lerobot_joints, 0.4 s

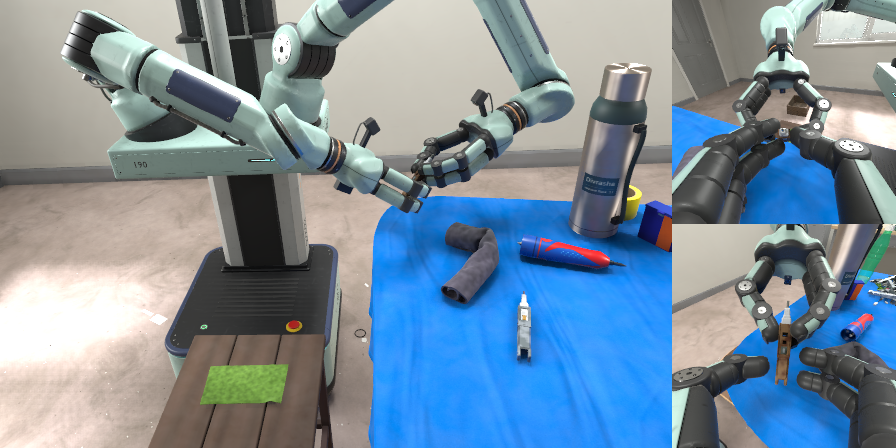R joints -24 80 36 71 -3 41 -7, 423 453 830, -37 75 -55, 90 44 0, 32, tips 0 -28 158, 15 27 160, -15 26 160. L joints 43 35 -30 100 13 118 -110, 409 481 863, 42 -85 -33, -90 -44 0, 6, tips 0 17 176, 15 -14 178, -15 -9 177. Torso joints 405. Camera 1281 391 1277, -85 -8 -52, -6 100 -7
{"right_j1.pos": -23.6, "right_j2.pos": 79.6, "right_j3.pos": 35.6, "right_j4.pos": 70.6, "right_j5.pos": -3.3, "right_j6.pos": 41.0, "right_j7.pos": -6.6, "right_grip.pos": 21, "right_thumb_x.pos": 0.0, "right_thumb_y.pos": -28.3, "right_thumb_z.pos": 158.4, "right_index_x.pos": 15.2, "right_index_y.pos": 26.6, "right_index_z.pos": 160.0, "right_middle_x.pos": -15.2, "right_middle_y.pos": 26.5, "right_middle_z.pos": 160.0, "left_j1.pos": 42.9, "left_j2.pos": 34.9, "left_j3.pos": -29.5, "left_j4.pos": 99.8, "left_j5.pos": 12.6, "left_j6.pos": 117.6, "left_j7.pos": -110.3, "left_grip.pos": 4, "left_thumb_x.pos": 0.0, "left_thumb_y.pos": 17.4, "left_thumb_z.pos": 176.5, "left_index_x.pos": 15.2, "left_index_y.pos": -13.7, "left_index_z.pos": 178.4, "left_middle_x.pos": -15.2, "left_middle_y.pos": -9.3, "left_middle_z.pos": 177.3, "t1.pos": 404.7}

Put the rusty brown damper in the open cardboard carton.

{"right_j1.pos": -22.6, "right_j2.pos": 78.4, "right_j3.pos": 35.7, "right_j4.pos": 71.7, "right_j5.pos": -3.4, "right_j6.pos": 41.5, "right_j7.pos": -6.8, "right_grip.pos": 21, "right_thumb_x.pos": 0.0, "right_thumb_y.pos": -28.3, "right_thumb_z.pos": 158.5, "right_index_x.pos": 15.2, "right_index_y.pos": 26.4, "right_index_z.pos": 159.9, "right_middle_x.pos": -15.2, "right_middle_y.pos": 26.6, "right_middle_z.pos": 159.9, "left_j1.pos": 42.8, "left_j2.pos": 34.9, "left_j3.pos": -29.5, "left_j4.pos": 99.9, "left_j5.pos": 12.6, "left_j6.pos": 117.6, "left_j7.pos": -110.2, "left_grip.pos": 0, "left_thumb_x.pos": 0.0, "left_thumb_y.pos": 7.6, "left_thumb_z.pos": 172.8, "left_index_x.pos": 15.2, "left_index_y.pos": -4.1, "left_index_z.pos": 175.0, "left_middle_x.pos": -15.2, "left_middle_y.pos": -4.3, "left_middle_z.pos": 175.3, "t1.pos": 404.7}
